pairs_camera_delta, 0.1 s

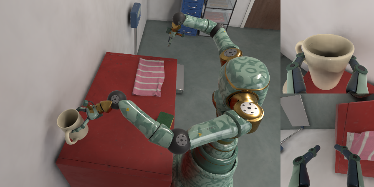R 170 -300 1207, -19 53 82, -17 81 -56, 26, tips 0 -19 96, 0 18 97. L -236 98 712, -90 44 2, -32 -69 65, 70, tips 0 41 97, 0 -40 97. Camera 1660, 1 -69 -73

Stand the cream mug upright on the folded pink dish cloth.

R: position x=+0 y=-1 z=-2 rotation rx=+0.0 ry=+0.0 rz=+0.0 grip=+1 thumb thumb_x=+0 thumb_y=+0 thumb_z=+0 index index_x=+0 index_y=+1 index_z=+1 | L: position x=+1 y=-1 z=-2 rotation rx=-0.1 ry=+0.0 rz=+0.0 grip=-15 thumb thumb_x=+0 thumb_y=-40 thumb_z=-6 index index_x=+0 index_y=+56 index_z=-23
